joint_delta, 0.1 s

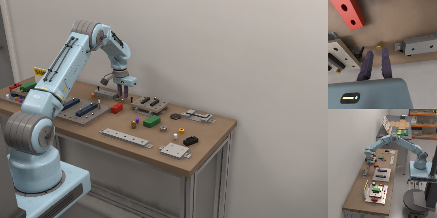R joints -7 54 8 72 -26 65 -1, 683 123 46, 0 0 -100, 0 100 0, 21. Torso joints 529. Base. Camera -611 -850 743, 78 45 -43, 50 -87 0

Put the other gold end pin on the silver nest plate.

R500504500501501494502500
